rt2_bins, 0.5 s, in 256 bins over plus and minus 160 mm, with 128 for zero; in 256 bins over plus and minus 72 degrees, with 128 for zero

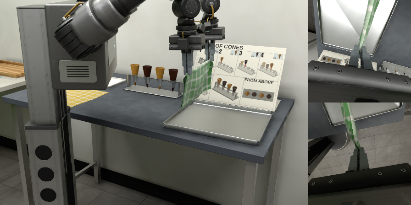R 401 -109 1107, 6 -3 -100, 89 -45 7, 3. L 510 105 1109, 7 -3 -100, -89 45 -7, 7. Base. Camera 276 -1214 1369, 1 95 -32, 100 -1 0

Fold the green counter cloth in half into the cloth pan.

0 208 126 98 121 116 129 250 207 126 97 121 115 128 237 128 128 128
